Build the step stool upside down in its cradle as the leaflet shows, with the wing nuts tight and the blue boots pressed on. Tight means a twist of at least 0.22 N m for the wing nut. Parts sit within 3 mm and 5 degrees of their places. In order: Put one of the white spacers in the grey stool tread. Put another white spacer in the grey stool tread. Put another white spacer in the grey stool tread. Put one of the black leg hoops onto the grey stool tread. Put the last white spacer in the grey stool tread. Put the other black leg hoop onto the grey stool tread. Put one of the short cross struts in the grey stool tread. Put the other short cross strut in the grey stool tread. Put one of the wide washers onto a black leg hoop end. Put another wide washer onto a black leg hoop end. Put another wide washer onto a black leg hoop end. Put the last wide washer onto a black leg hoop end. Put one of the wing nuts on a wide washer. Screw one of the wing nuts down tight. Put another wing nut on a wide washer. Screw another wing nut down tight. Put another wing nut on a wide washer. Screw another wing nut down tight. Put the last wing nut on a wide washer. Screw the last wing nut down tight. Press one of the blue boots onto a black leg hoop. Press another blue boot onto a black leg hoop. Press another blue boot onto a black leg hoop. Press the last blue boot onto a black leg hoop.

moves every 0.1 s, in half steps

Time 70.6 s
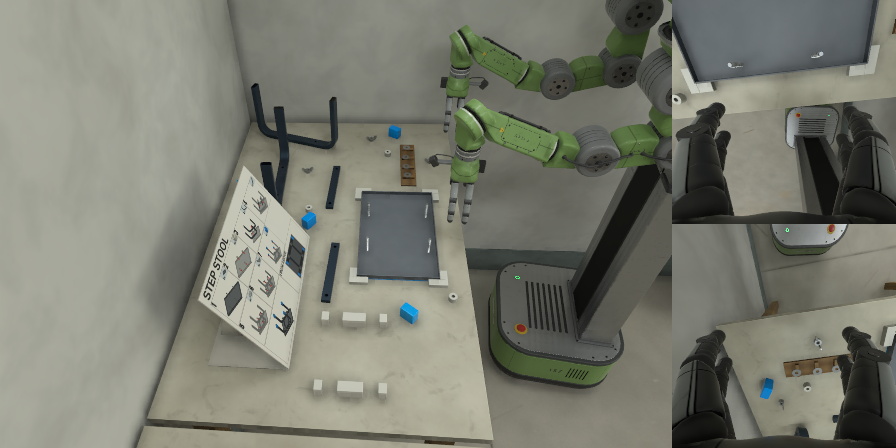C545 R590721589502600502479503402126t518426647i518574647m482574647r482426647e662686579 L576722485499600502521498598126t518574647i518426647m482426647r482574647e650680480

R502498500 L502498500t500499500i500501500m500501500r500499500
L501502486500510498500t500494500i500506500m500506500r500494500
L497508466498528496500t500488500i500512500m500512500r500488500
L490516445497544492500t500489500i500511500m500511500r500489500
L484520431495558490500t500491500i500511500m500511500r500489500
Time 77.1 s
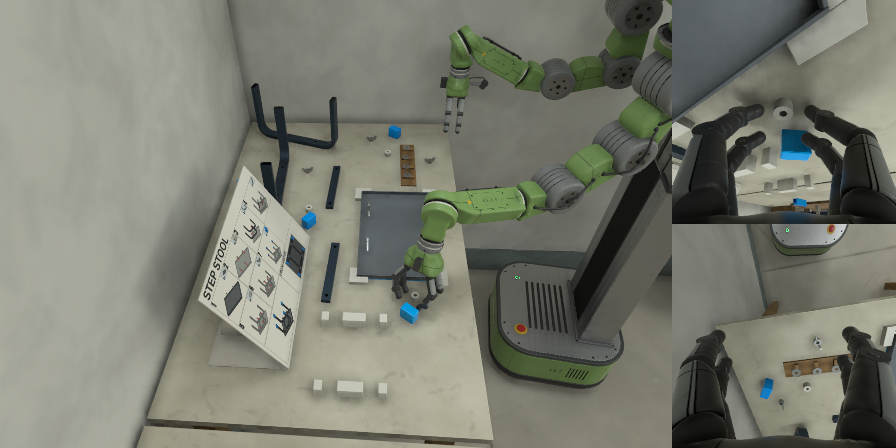C545 R590721589502600502479503402126t518426647i518574647m482574647r482426647e662686579 L538750428481594472579498439042t518529646i518471646m482471646r482529646e628695465

Lt500488500i500512500m500512500r500489500
Lt500488500i500512500m500512500r500489500
Lt500489500i500512500m500512500r500488500
Lt500497499i500504499m500504499r500496499
Lt500494497i500509496m500508497r500492497
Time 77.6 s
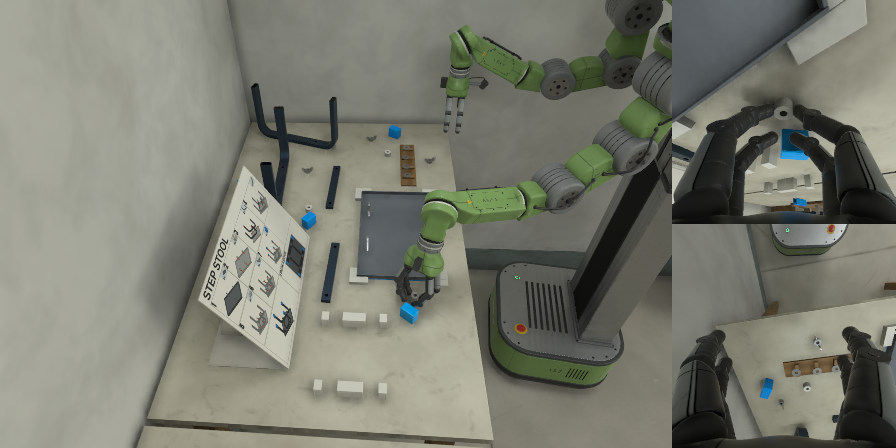C545 R590721589502600502479503402126t518426647i518574647m482574647r482426647e662686579 L538750428481594472579498439018t518517647i518482647m482486646r482515646e628695465

Lt500490495i500515493m500511494r500489494
Li500515494m500511495r500489495
Lt500488496i500516494m500508497r500491497
Lr500495499
hold
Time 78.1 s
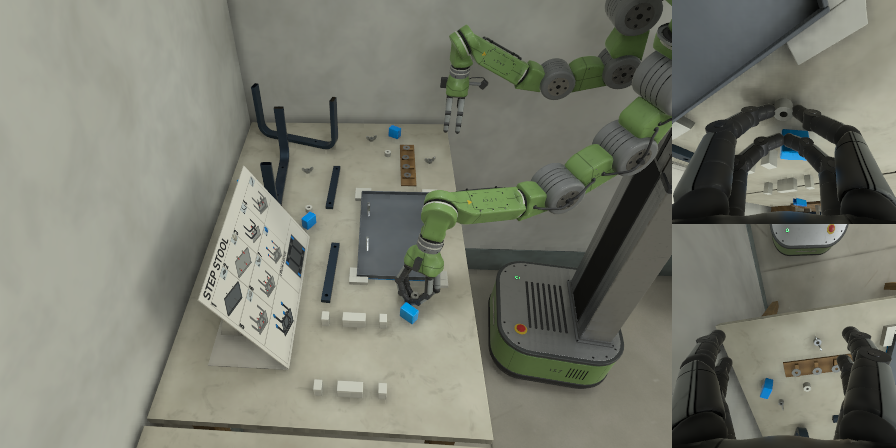C545 R590721589502600502479503402126t518426647i518574647m482574647r482426647e662686579 L538750428481594472579498439016t518515646i518483646m482494643r482506643e628695465

Lr500495498
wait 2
L502478502
L504458506500504500500
L510444525500516500500
L516442547502532500500
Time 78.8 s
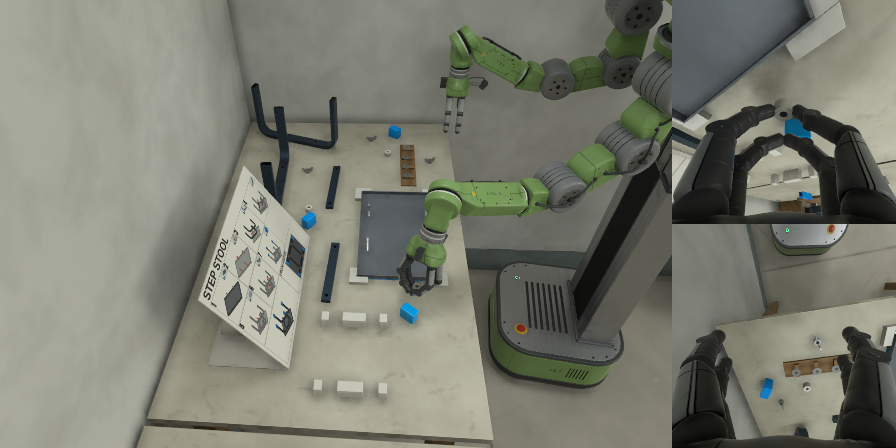C545 R590721589502600502479503402126t518426647i518574647m482574647r482426647e662686579 L539743430479594473576498435016t518515646i518483646m482494643r482506643e629694466

L522446569502548500500
L526456580500558500500
L527466588500564498500
L527476592500566498500
L531482592502566498500
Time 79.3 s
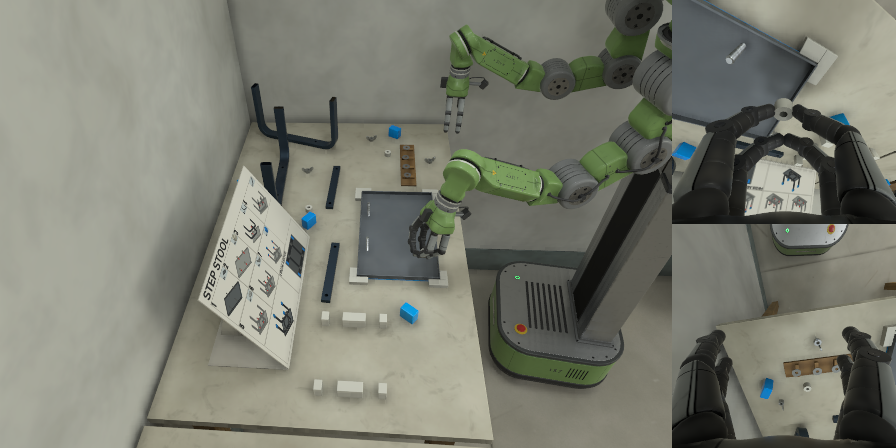C545 R590721589502600502479503402126t518426647i518574647m482574647r482426647e661686579 L546732455468594489529498404016t518515646i518483646m482494643r482506643e639697472

L535488589502562500500
L530494574502552500500
L522502552502538500500
L513502531502522500500
L505502516500510498500
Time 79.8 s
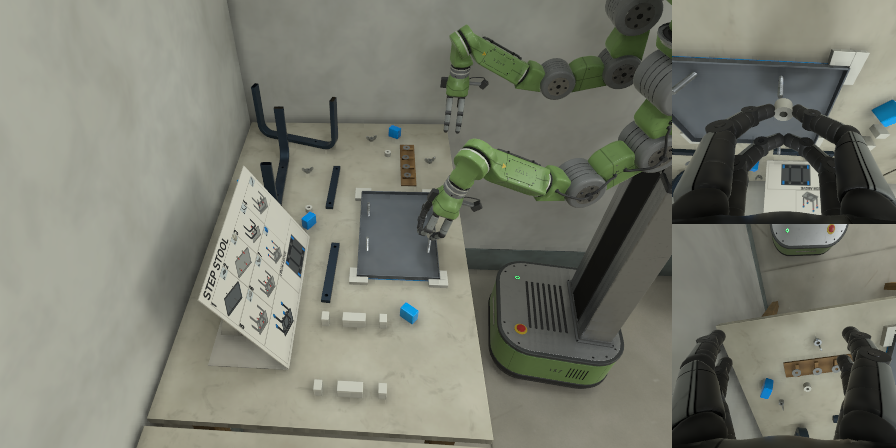C545 R590721589502600502479503402126t518426647i518574647m482574647r482426647e661686579 L552731470466594501494499400016t518515646i518483646m482494643r482506643e646700475

L502500506500504498500
Le494514500
hold
Le496512500
hold
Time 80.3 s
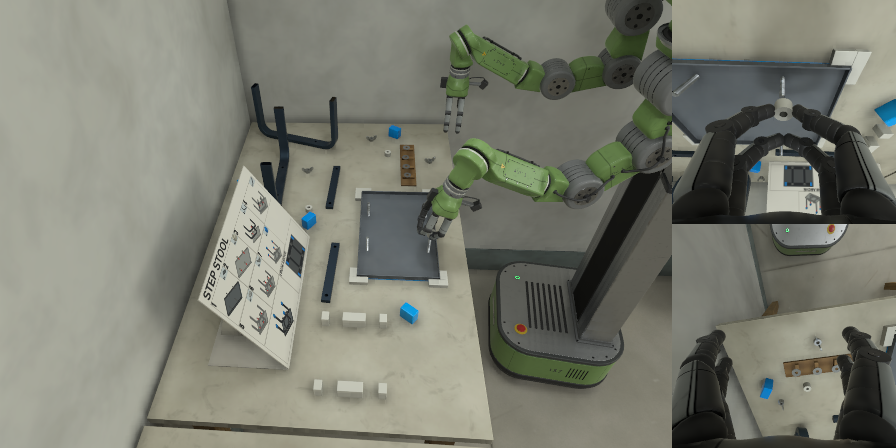C545 R590721589502600502479503402126t518426647i518574647m482574647r482426647e661686579 L552732470467594501493499400016t518515646i518483646m482494643r482506643e645701475

hold
L502500502
L502504502
L504506502
L504508502
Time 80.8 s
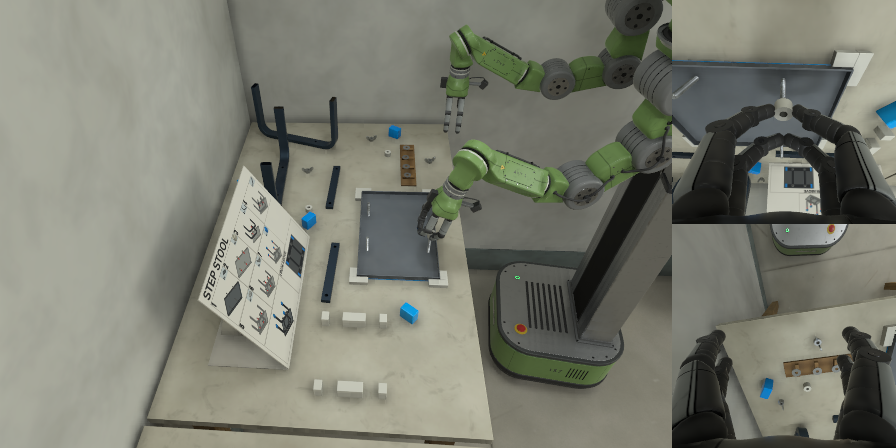C545 R590721589502600502479503402126t518426647i518574647m482574647r482426647e661686579 L552733470467594501493499400016t518515646i518483646m482494643r482506643e645701475

L502510502
L502510502
L502510502
L502510502
L502510502
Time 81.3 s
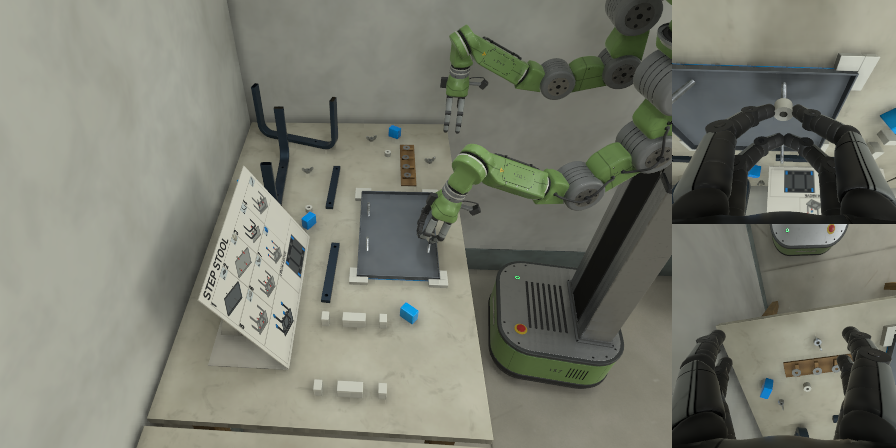C545 R590721589502600502479503402126t518426647i518574647m482574647r482426647e661686579 L552736471467594501493499400016t518515646i518483646m482494643r482506643e646702475

L502508500
L502510500
L502510500
L502510502
L502510502
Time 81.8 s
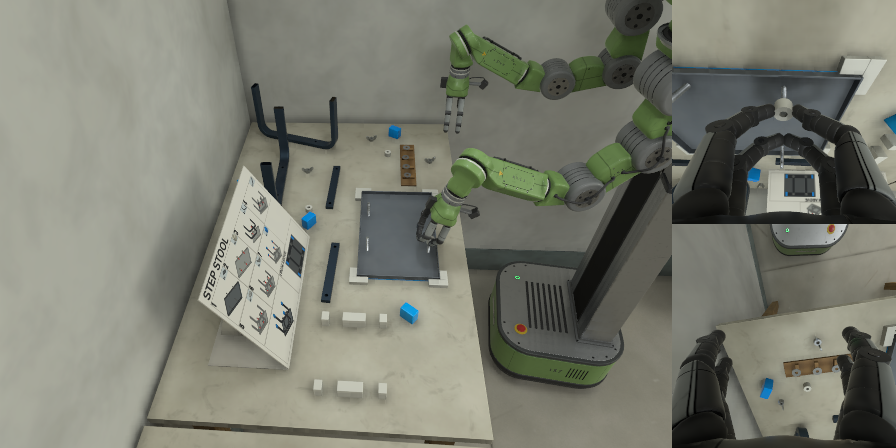C545 R590721589502600502479503402126t518426647i518574647m482574647r482426647e661686579 L552739471467594501493499400016t518515646i518483646m482494643r482506643e647703475

L500510500
L502510500
L502508502
L504510502
L502510500
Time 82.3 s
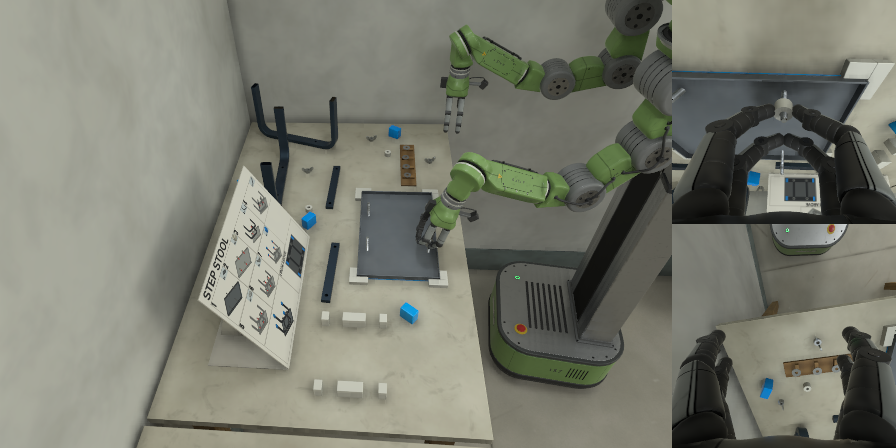C545 R590721589502600502479503402126t518426647i518574647m482574647r482426647e661686579 L552742471467594501493499400016t518515646i518483646m482494643r482506643e647704475

L502510500
L502508502
L502510502
L502510500
L502508500
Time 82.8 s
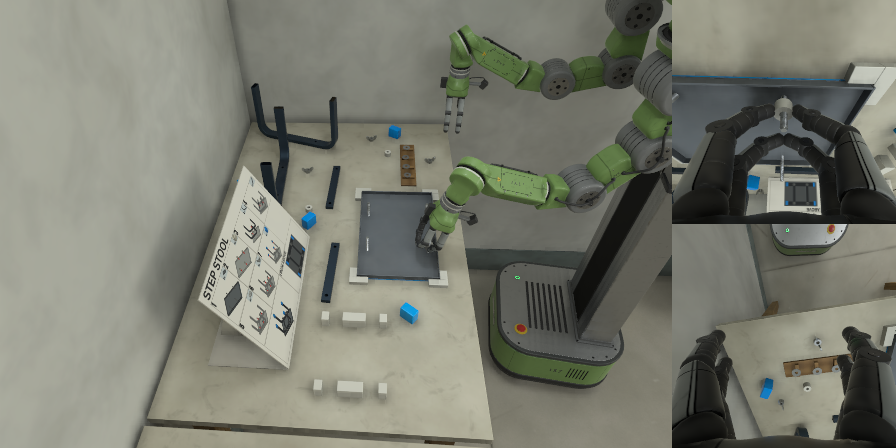C545 R590721589502600502479503402126t518426647i518574647m482574647r482426647e661686579 L552745471467594501493499400016t518515646i518483646m482494643r482506643e648705475

L502508502
L502508502
L502510502
L502510502
L502510500
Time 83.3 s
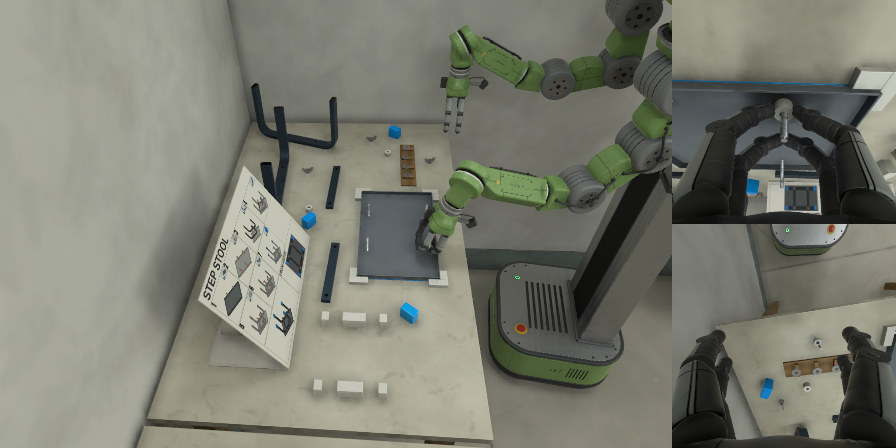C545 R590721589502600502479503402126t518426647i518574647m482574647r482426647e661686579 L552748471467594501493499400016t518515646i518483646m482494643r482506643e649705475

L502508502
L502506502
hold
hold
R478508500500502506500t500503500i500498500m500498500r500502500e484508501 L504502502t500491496i500512496m500504498r500496498e498498500
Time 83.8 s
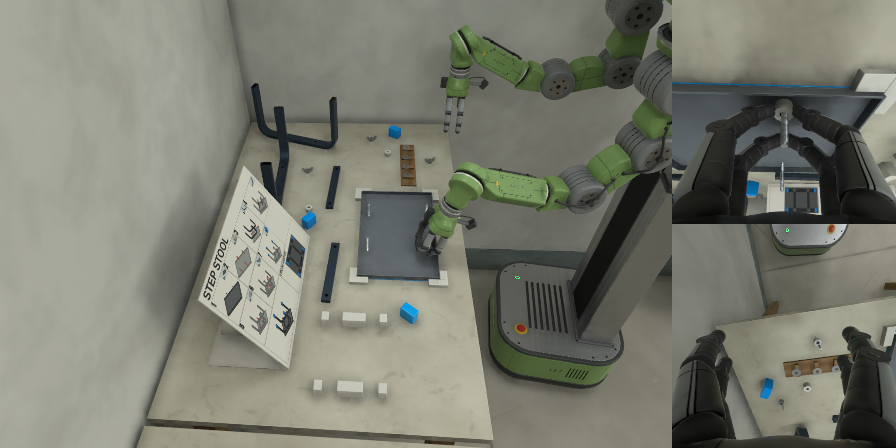C545 R590721589501600502479503402126t518426647i518574647m482574647r482426647e661686579 L552749471467594501493499400016t518515646i518483646m482494643r482506643e649706475

R450518500503506510500t500508500i500492500m500492500r500508500 Lt500497499i500504499m500501500r500499500
R425526496503508514500t500512500i500488500m500488500r500512500 Lt500501500i500499500m500499500r500501500
R409530493503508518500t500510500i500489500m500489500r500511500e450518498 L502498502t500501500m500499500r500501500e500498500
R401536494506510520500t500508500i500490500m500490500r500511500 L502482502t500501500i500498500m500498500r500502500
R401538494506510522500t500505500i500489500m500489500r500511500 L502458500t500502500i500497500m500497500r500503500
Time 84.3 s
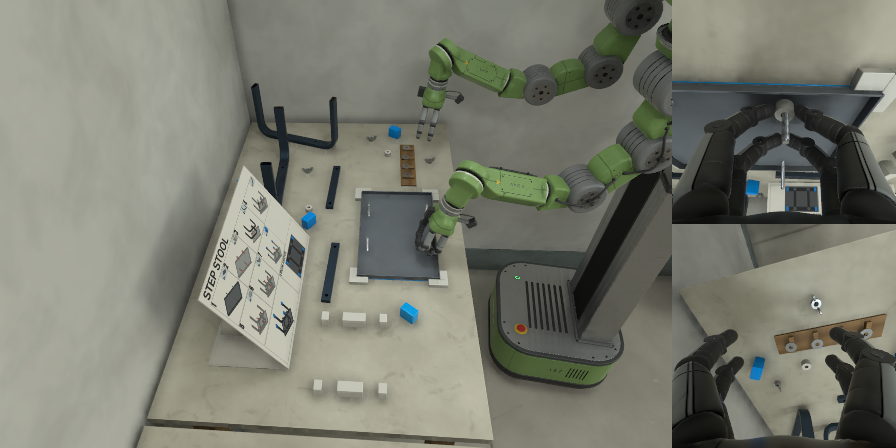C545 R567730588490599507471504404100t518441647i518558647m482558647r482443647e649690579 L552747471467594501493499400021t518518647i518481646m482492643r482508643e649705476

R403532490506510524500t500505500i500489500m500489500r500511500 L508440495t500505500i500494500m500492501r500508501
R403528486506510524500t500506500i500489500m500489500r500511500 L515432489500500498500t500509499i500491500m500486502r500514502
R403528490506510522500t500507500i500489500m500489500r500511500 L520440470t500507500i500494501m500486503r500514503
R409530497506508520500t500508500i500489500m500489500r500511500 L522454448i500497500m500489502r500511502
R426524498503506518500t500508500i500489500m500489500r500511500 L524472426
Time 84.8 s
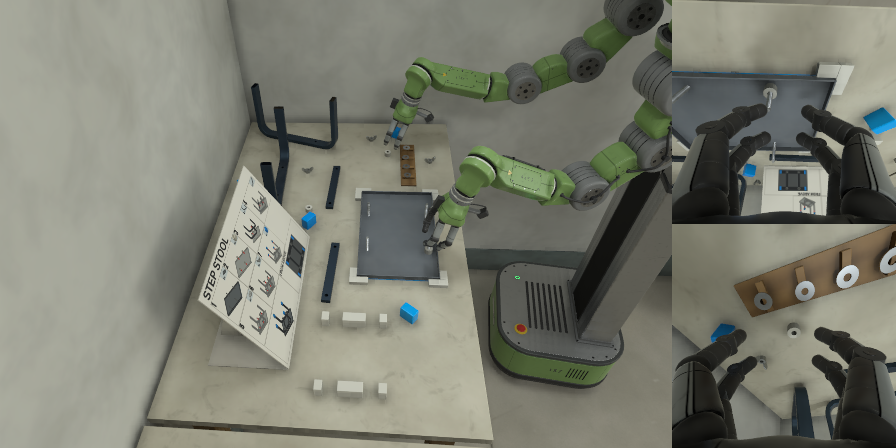C545 R541738586475596514462503407073t518452647i518541647m482541647r482460647e636687576 L556733463467594501493499400037t518527647i518473647m482476646r482524646e648701474

R446516496503504514500t500509500i500488500m500488500r500512500 L525486412m500497501r500503501
R470506496503504510500t500509500i500495500m500495500r500505500 L524496404r500502501
R488502499t500509500i500495500m500495500r500505500 L524502400
Rt500511499 L525508406
Rt500506498i500487497m500487497r500513497 L521508414500500502500
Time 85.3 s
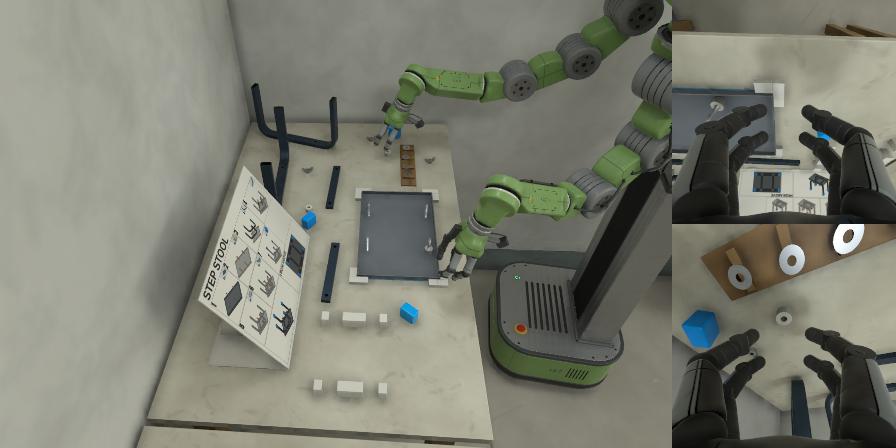C545 R535740586471594516460503408048t518467647i518531647m482531647r482469647e632684575 L562733438467595502492499400037t518527647i518473646m482474647r482527647e649700466

Rt500502500i500498500m500498500r500501500 L515508433
R502498502t500503500i500497499m500497499r500503499 L510508449
Rt500502501i500505501m500505501r500495501 L506502471
L503496488
L502496498
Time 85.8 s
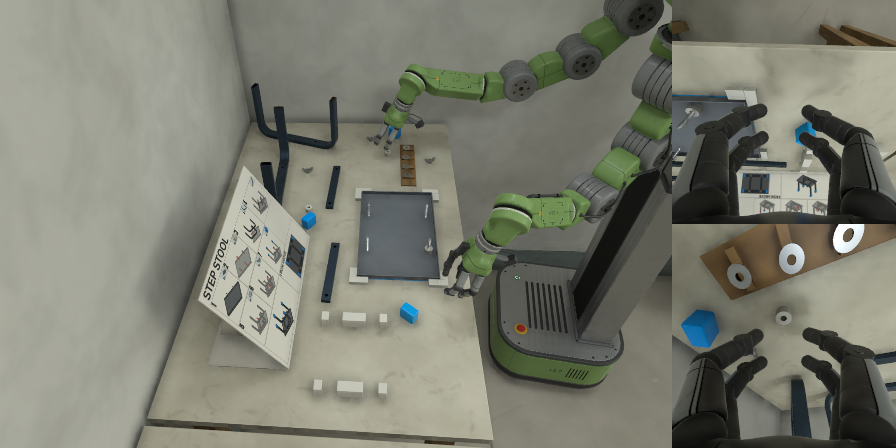C545 R535740586471594516460503408043t518470647i518529647m482529647r482471647e632684575 L563735428467594502492499400037t518527647i518473646m482474647r482527647e648700461

Ri500501500m500501500
hold
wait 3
R504496502
R506496502
hold
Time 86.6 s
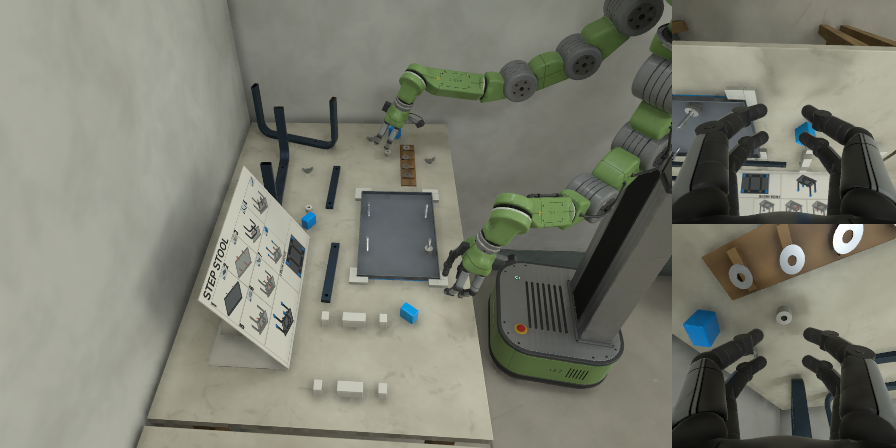C545 R535740586470594516460503408044t518470647i518530647m482530647r482470647e632684575 L563735428467594502492499400037t518527647i518473646m482474647r482527647e648700461

R504500502
hold
R502502502
R500518502
R498536502
R498542502
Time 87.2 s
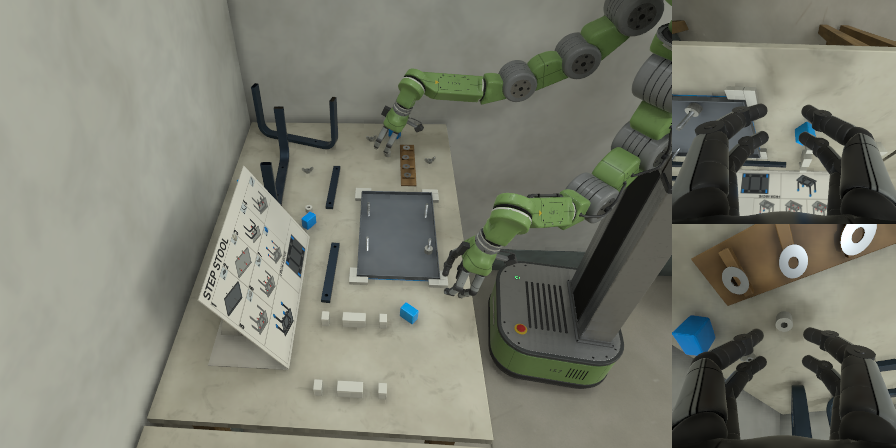C545 R534745586471594516460503408044t518470647i518530647m482530647r482470647e631684575 L563735428467594502492499400037t518527647i518473646m482474647r482527647e648700461

R500536502
R502522502
R504510502
hold
hold
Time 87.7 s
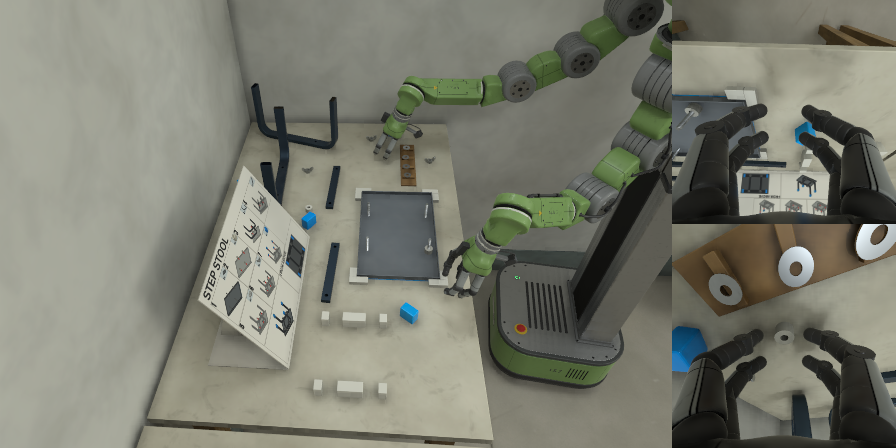C545 R534750586471594516460503408044t518470647i518530647m482530647r482470647e631685575 L563735428467594502492499400037t518527647i518473646m482474647r482527647e648700461

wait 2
Rt500503500i500497500m500497500r500503500
Rt500509500i500492500m500492500r500509500
Rt500512500i500488500m500488500r500512500
Rt500512500i500488500m500488500r500512500
Rt500508500i500491500m500491500
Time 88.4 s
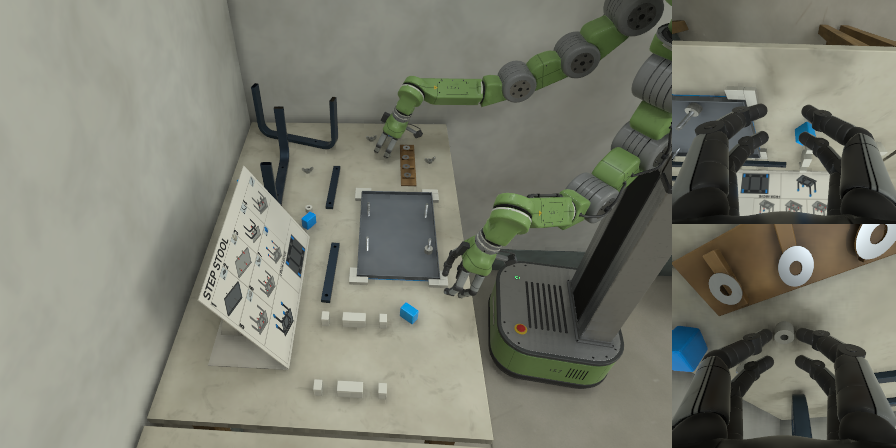C545 R534750586471594516460503408025t518480647i518521647m482521647r482479647e631685575 L563735428467594502492499400037t518527647i518473646m482474647r482527647e648700461

Rt500505498i500494498m500494498r500507498
Rt500508496i500489495m500491495r500510495
Rt500511495i500483493m500487494r500514494
hold
Rt500512496i500483494m500493498
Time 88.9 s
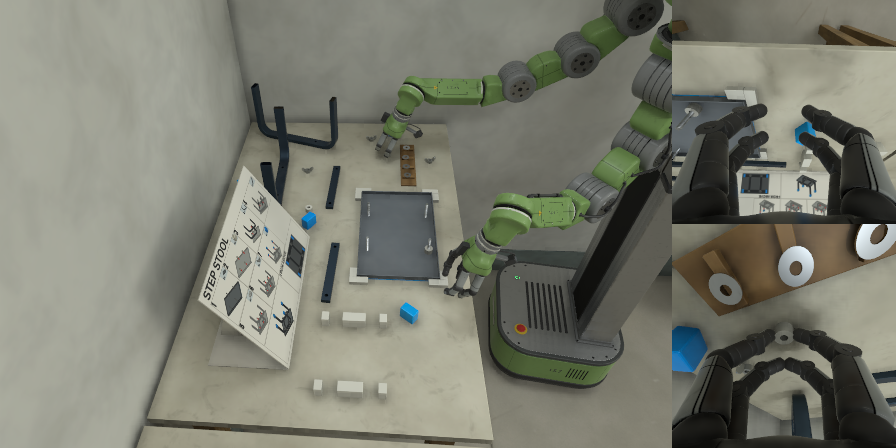C545 R534750586471594516460503408016t518484646i518517646m482507642r482494642e631685575 L563735428467594502492499400037t518527647i518473646m482474647r482527647e648700461

hold
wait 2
R506480498
R513462493
R532454477500502500500
R553458464500504500500
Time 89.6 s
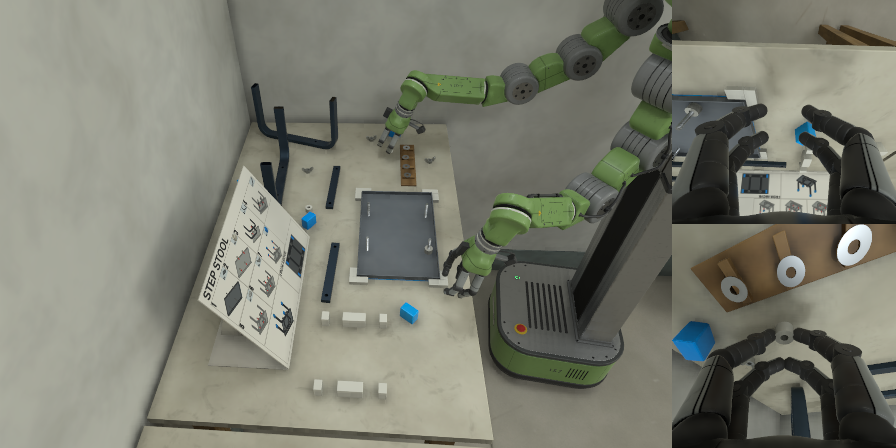C545 R537743584470594516460502409016t518485647i518517646m482506643r482494643e634687574 L563735428467594502492499400037t518527647i518473646m482474647r482527647e648700461

R566462453500506500500
R572466450500506500500
R561478459500506498500
R546490472
R527498486500504498500
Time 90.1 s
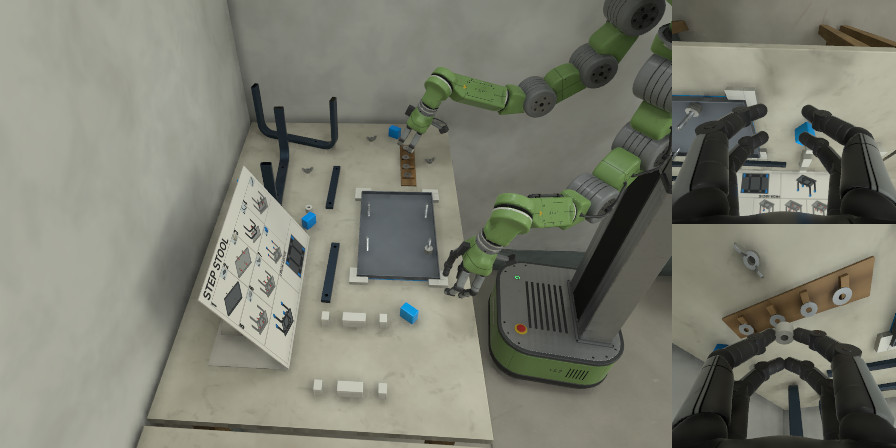C545 R552736573470594517456502410016t518485647i518517646m482506643r482494643e647696570 L563734428467594502492499400037t518527647i518473646m482474647r482527647e648700461

R513500493
hold
hold
R504498502
hold
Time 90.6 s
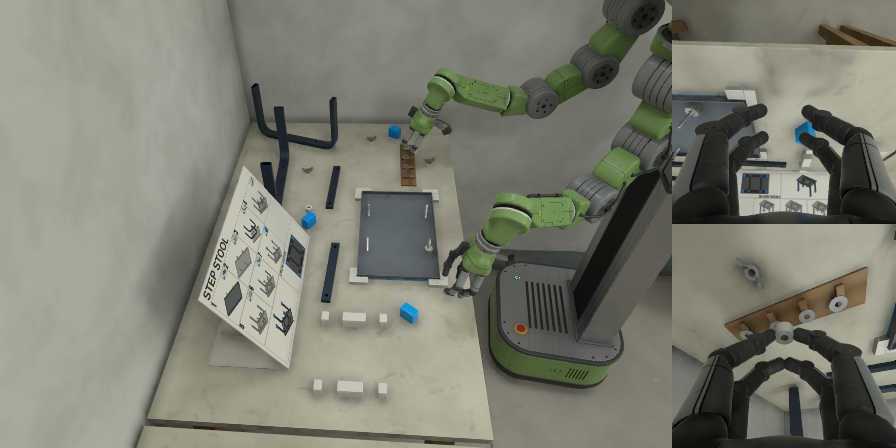C545 R554736572471594517455503411016t518485647i518517646m482506643r482494643e648696569 L563735428467594502492499400037t518527647i518473646m482474647r482527647e648700461

hold
B504498505
B512495514
L500498502 B521492524
B530489533
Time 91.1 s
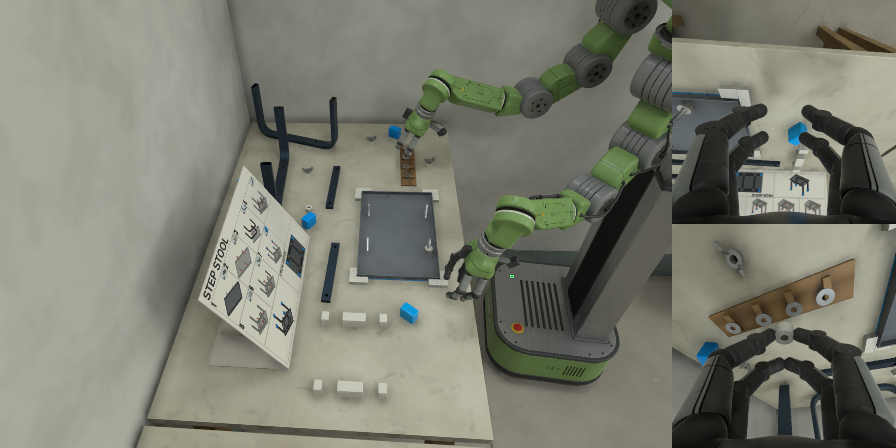C545 R547736568470594516459502409016t518485647i518517646m482506643r482494643e642696570 L563734424466594500497499400037t518527647i518473646m482474647r482527647e646700462

B537487542
B543485550
B548483556
B553481560
B555481562
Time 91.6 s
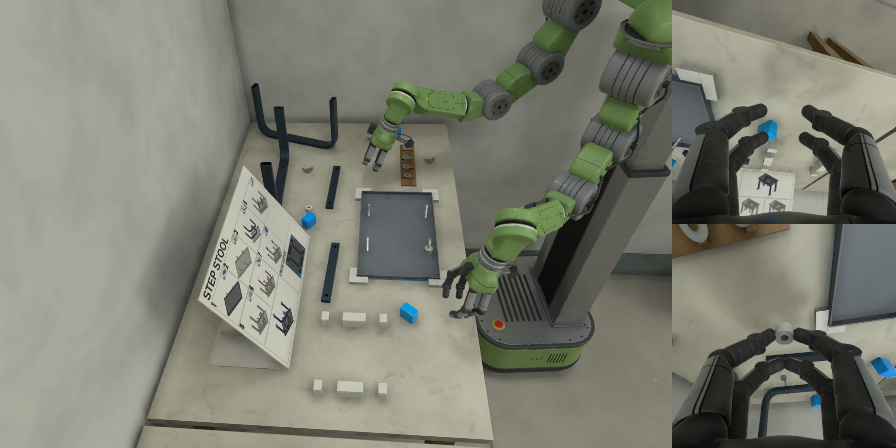C545 R517736548468594510478502403016t518485647i518517646m482506643r482494643e612696569 L562734411467594494517499401037t518527647i518473646m482474647r482527647e636700464

B556481563
B556481563
B554482562
B550483558
B545484552
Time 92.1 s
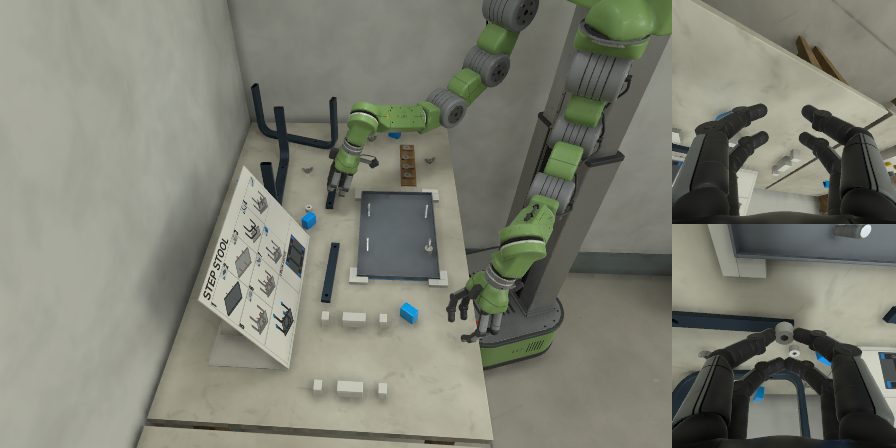C545 R490737520467594502500503400016t518485647i518517646m482506643r482494643e577696561 L563735396470594486539499408037t518527647i518473646m482474647r482527647e625700464

B539486544
B532488537
B524491528
B515494518
B507498508
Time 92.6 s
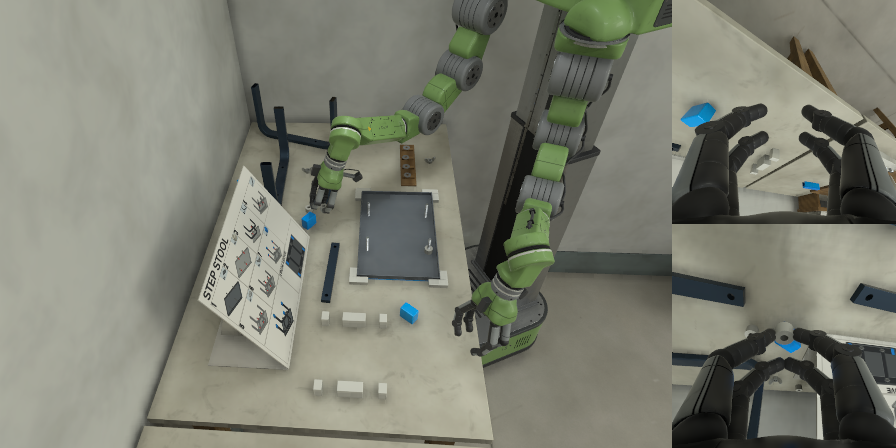C545 R479737504467594499511503401016t518485647i518517646m482506643r482494643e560696553 L565735388472594483548499412037t518527647i518473646m482474647r482527647e618700463

hold
hold
hold
hold
hold
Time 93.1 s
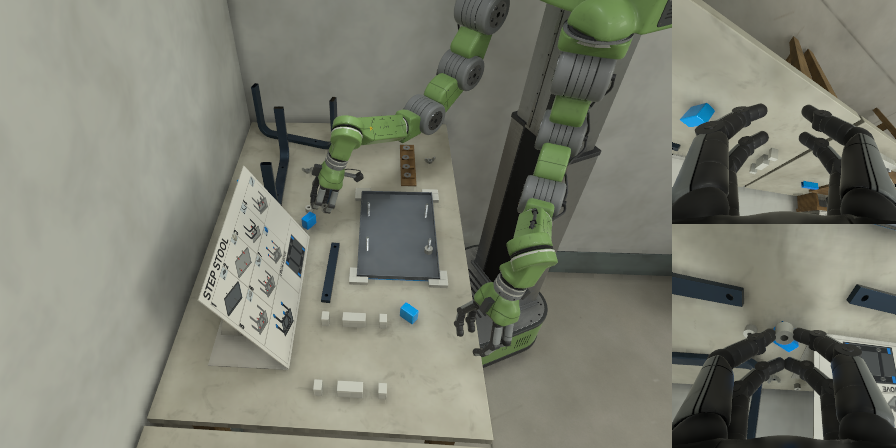C545 R480736504466594499511503401016t518485647i518517646m482506643r482494643e559696553 L566734388471594483548499413037t518527647i518473646m482474647r482527647e618700463

R524494504500502500500
R554486504500504500500
R578478502500506500500
R594472501500508500500
R600474498500508500500
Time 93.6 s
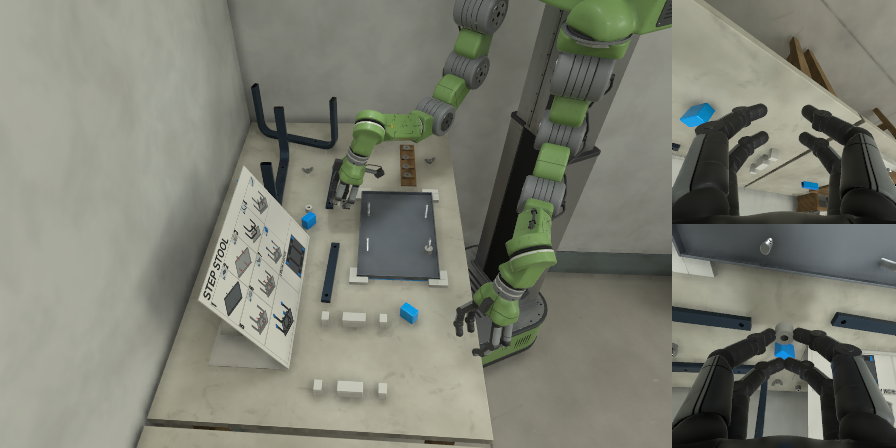C545 R497732504466594500506502400016t518485647i518517646m482506643r482494643e568700556 L566734388471594483548499413037t518527647i518473646m482474647r482527647e618700463

R602480498500508498500
R602486498502508498500
R602490502502508498500
R603494504500508498500
R605496506500508498500
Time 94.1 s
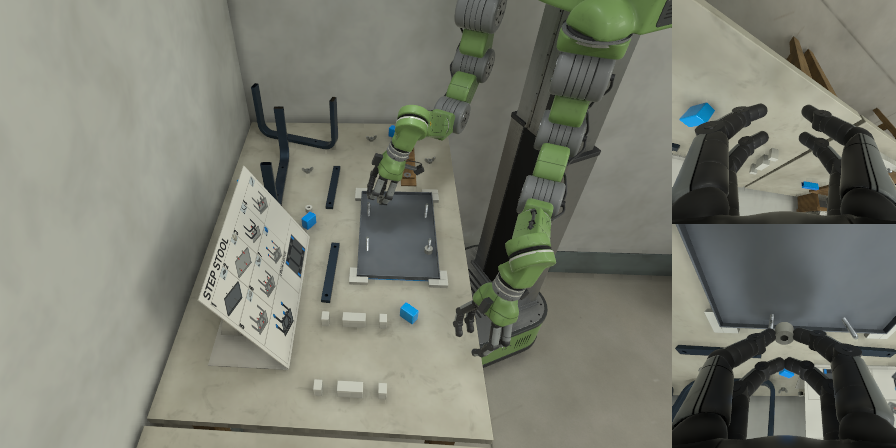C545 R523729503466594502499502400016t518485647i518517646m482506643r482494643e582703561 L566735388471594483548499412037t518527647i518473646m482474647r482527647e618700463

R607500506502508498500
R607506504502508498500
R601506506500508500500
R591502507500508500500
R573502508500506498500e522488520 Le500502500
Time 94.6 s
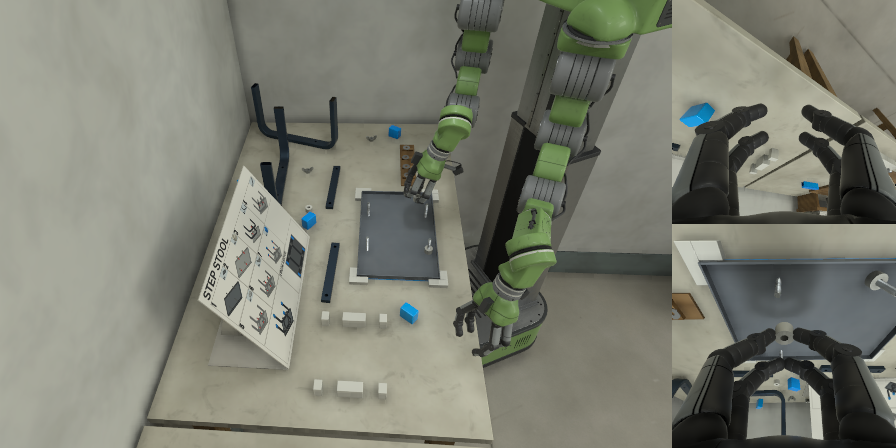C545 R549730505466594504492502400016t518485647i518517646m482506643r482494643e592704568 L566735388471594483548499413037t518527647i518473646m482474647r482527647e618700463

R553500508500504498500e513482517 Le500504500
R531500506e507486511 Le500504498
R516502505e502492504 Le500504498
R506502504
R502500502500502500500
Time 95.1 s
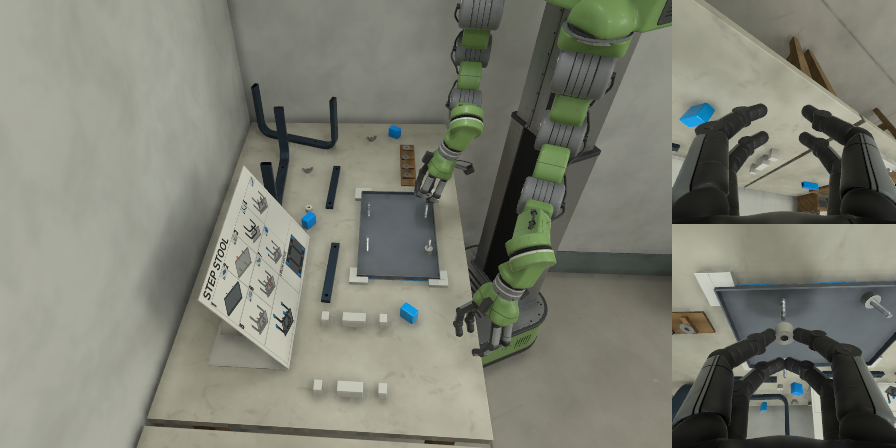C545 R555730505467594505491502400016t518485647i518517646m482506643r482494643e594701571 L566735388471594483548499413037t518527647i518473646m482474647r482527647e618701462

hold
hold
R502500504
R500506504
R500510506
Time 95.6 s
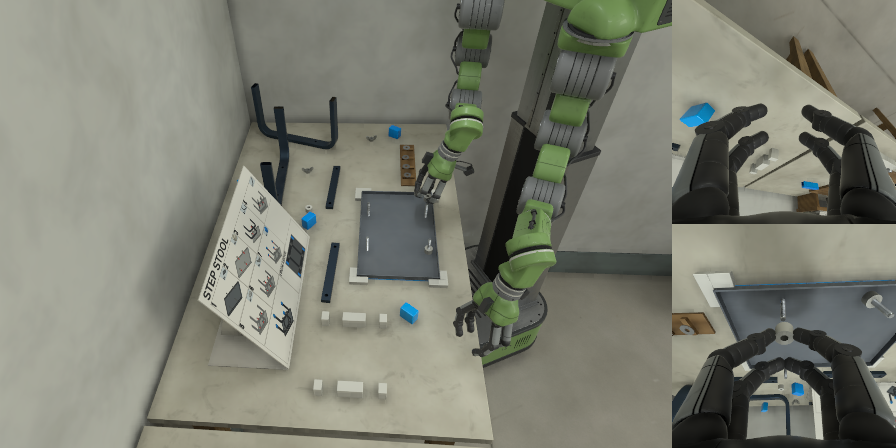C545 R555731505467594505490502400016t518485647i518517646m482506643r482494643e594701571 L566734388471594483548499413037t518527647i518473646m482474647r482527647e618701462

R500512506
R500510504
R500512504
R502510504
R502510504
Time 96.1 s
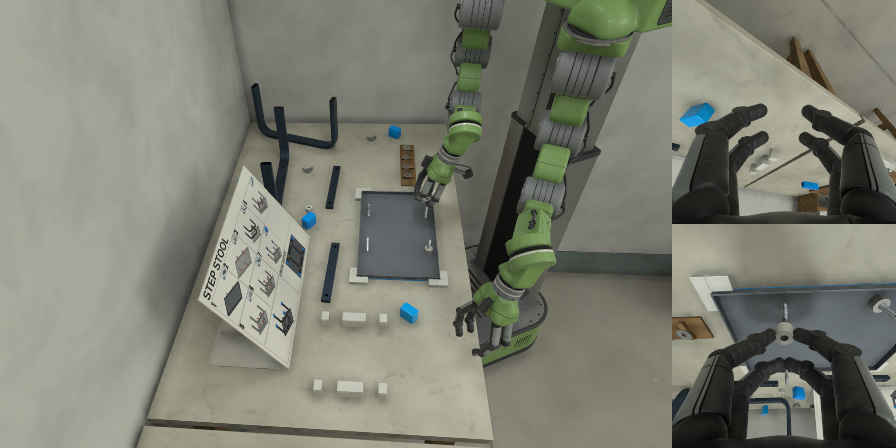C545 R555734506467594505490502400016t518485647i518517646m482506643r482494643e594703572 L566735388471594483548499413037t518527647i518473646m482474647r482527647e618701462

R500510504
R500510504
R502510504
R502512504
R500496502
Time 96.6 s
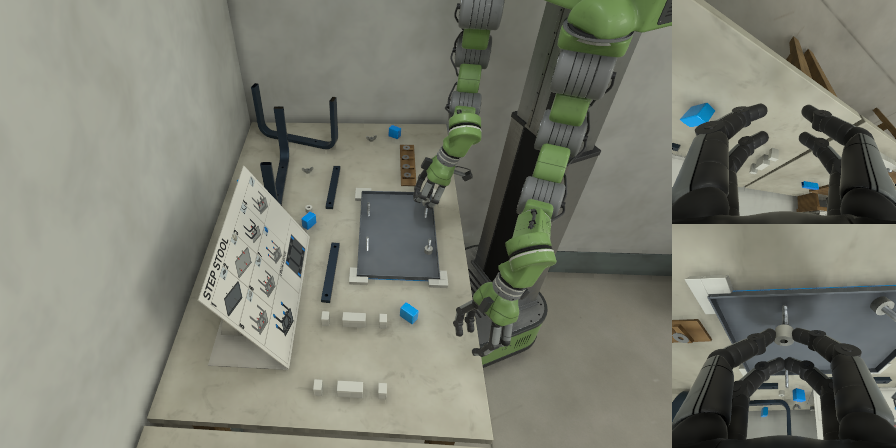C545 R555736506467594505490502400015t518485646i518516646m482506643r482494643e594704573 L566734388471594483548499413037t518527647i518473646m482474647r482527647e618701462

hold
R500498502
hold
hold
hold
R502498504
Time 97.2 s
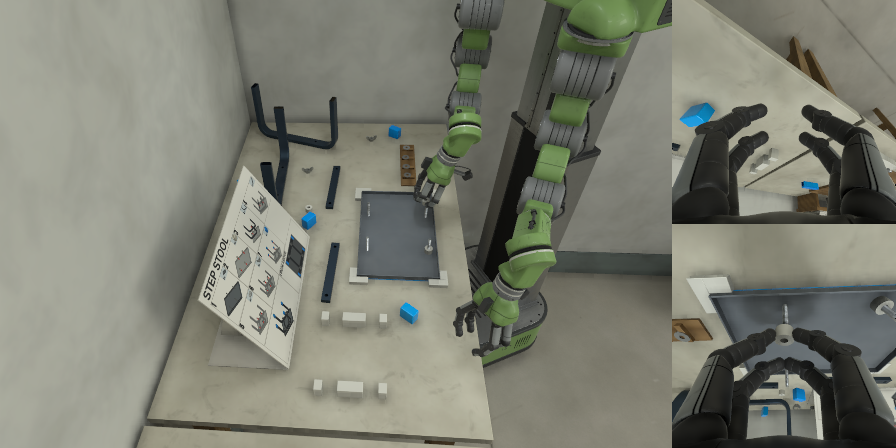C545 R555735506467594505490502400016t518485646i518517646m482506643r482494643e594704573 L566734388471594483548499413037t518527647i518473646m482474647r482527647e618701462

R502494504
R502492502502500502500
R504494500503500508500
R506496500503500514500
R506496500505500516500
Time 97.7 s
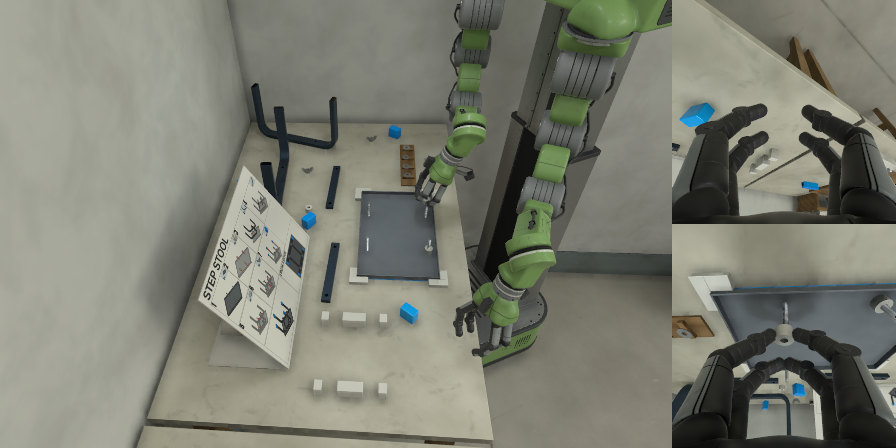C545 R555734506462592507490503401016t518485646i518517646m482506643r482494643e595704573 L566735388471594483548499413037t518527647i518473646m482474647r482527647e618701462

R506498502505500516500
R506498502505500514500
R506500502503500512500
R504504502
R502508502500500502500
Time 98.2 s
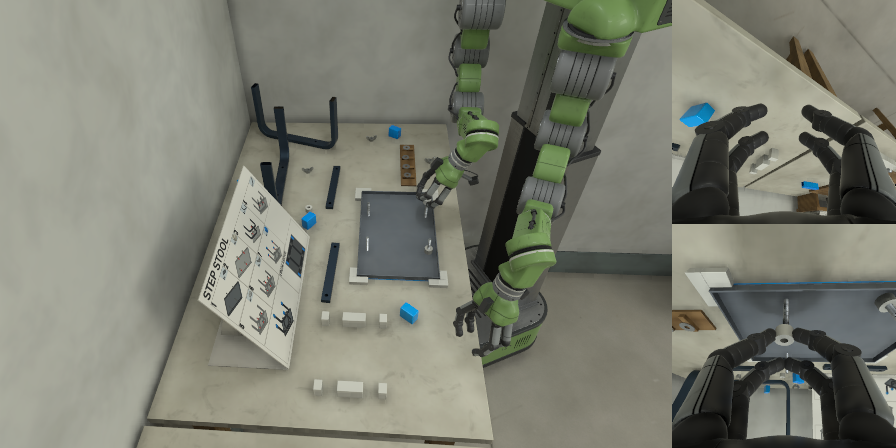C545 R556734506452587510490506401016t518485646i518517646m482506643r482494643e596704572 L566734388471594483548499413037t518527647i518473646m482474647r482527647e618701462

R500510502
R500510502
R500512504
R500512504
R500510502
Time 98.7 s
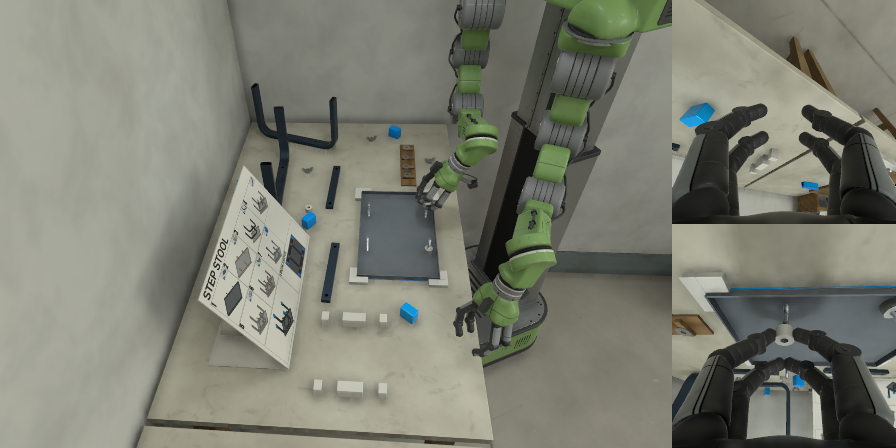C545 R556737506452587511490506401015t518485646i518517646m482506643r482494643e596705573 L566735388471594483548499413037t518527647i518473646m482474647r482527647e618701462

R500510502
R500510502
R500510502
R502510504
R502510504
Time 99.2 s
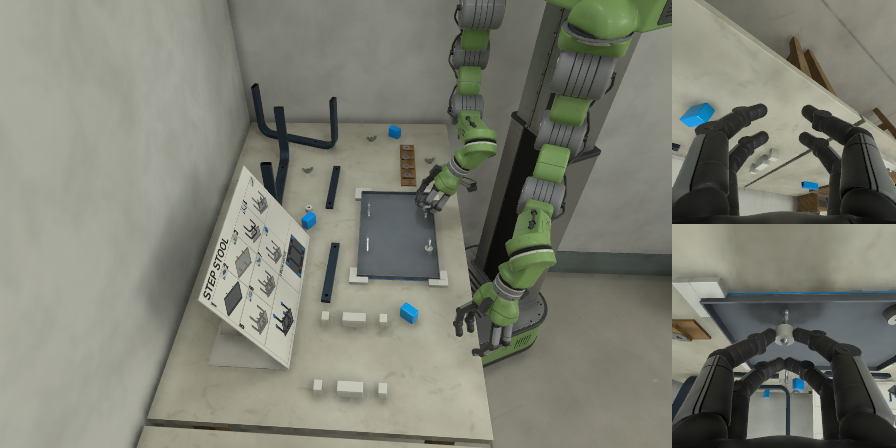C545 R556740506452587511490506401015t518485646i518517646m482506643r482494643e596706573 L566735388471594483548499413037t518527647i518473646m482474647r482527647e618701462

R502510504
R502510502
R502512502
R500512502
R500512504
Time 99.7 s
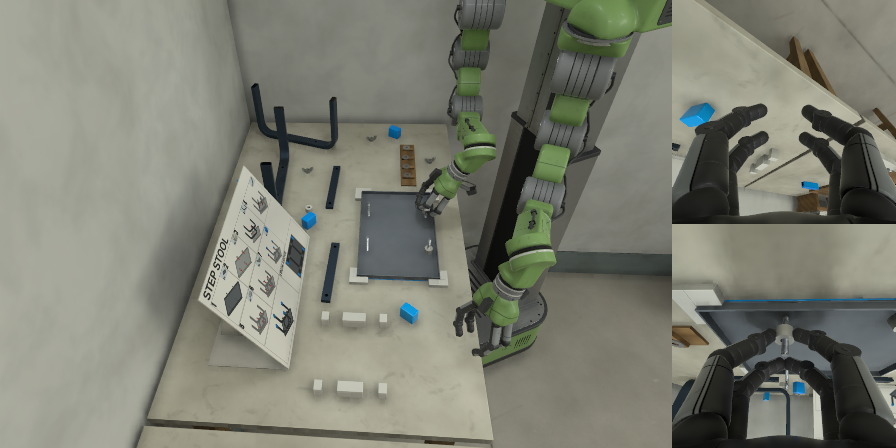C545 R556743506452587511490506401015t518485646i518517646m482506643r482494643e596707574 L566734388471594483548499413037t518527647i518473646m482474647r482527647e618701462

R502510504
R502510502
R502510502
R500510502
R500510502
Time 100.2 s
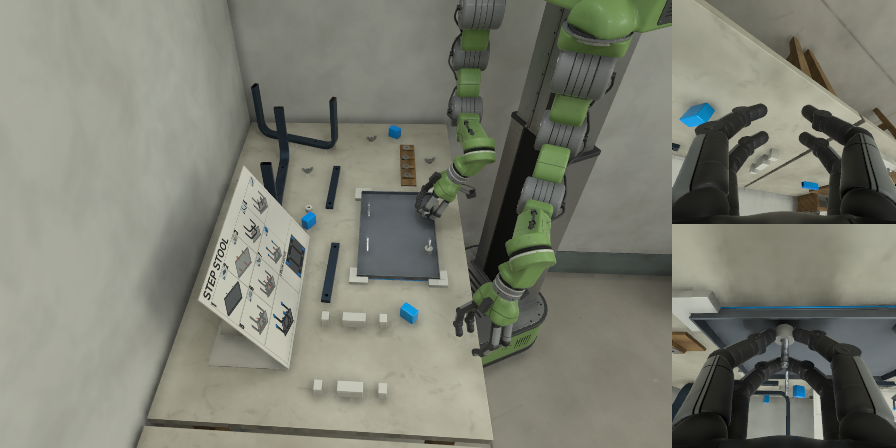C545 R556746506452587511490506401015t518485646i518517646m482506643r482494643e596708574 L566734388471594483548499413037t518527647i518473646m482474647r482527647e618701462

R502508502
R502506504
hold
hold
Rt500510496i500485494
R502502504t500504498i500493498m500498499r500502499
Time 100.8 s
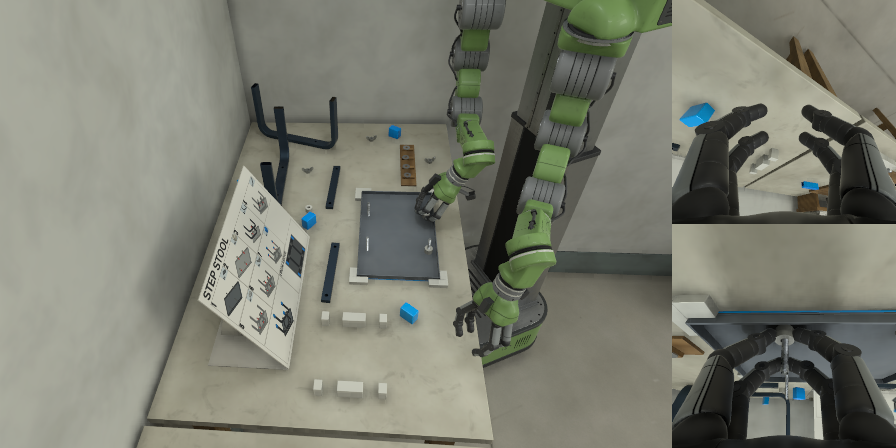C545 R556748506452587510490506401015t518485646i518517646m482506643r482494643e596709575 L566735388471594483548499413037t518527647i518473646m482474647r482527647e618701462

Rt500499500i500500501m500501500r500499500
R500498504t500499500i500501500
R498482504t500499500i500502500m500502500r500498500
R490462503500502500500t500498500i500502500m500502500r500498500
R468448503500508500500t500496500i500503499m500504500r500496500
